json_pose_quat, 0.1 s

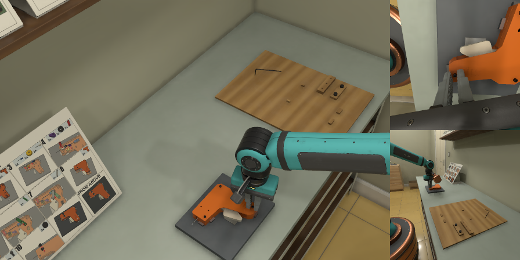R 447 262 54, 0 -1 -100, 80 59 -1, 10. Camera -65 717 1060, 60 -34 -73, -53 -85 -4
{"arm": {"position": [0.447, 0.262, 0.054], "rotation": [0.001, 0.450, 0.893, -0.008], "gripper": 0.010}}

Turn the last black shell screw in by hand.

{"arm": {"position": [0.446, 0.262, 0.053], "rotation": [0.000, 0.148, 0.989, -0.004]}}
